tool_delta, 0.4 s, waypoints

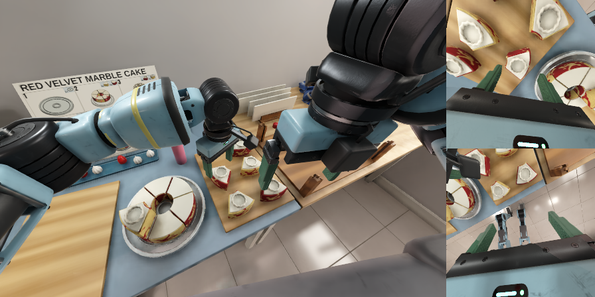R 127 215 139, 0 100 0, 99 0 15, 110. L -11 358 274, 0 100 -1, -68 -1 -73, 75. Base. Camera 458, 0 72 69, 100 0 0

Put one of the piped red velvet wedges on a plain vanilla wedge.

R500499500 L500491503501500501500 B500500500
